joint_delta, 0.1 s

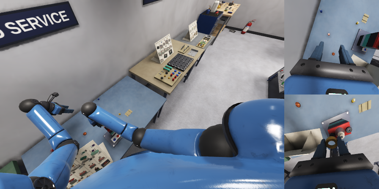R joints -52 31 82 0 -112 -155, 405 203 1068, 1 1 -100, 46 -89 -1, 37. L joints 35 29 88 26 -108 112, 565 445 1096, 32 -28 -90, -68 -74 -1, 51. Torso joints 828. Base. Camera 102 -17 1745, 58 -14 -80, -24 -97 0

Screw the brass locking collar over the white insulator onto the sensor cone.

R503497505500498497463 B500500500
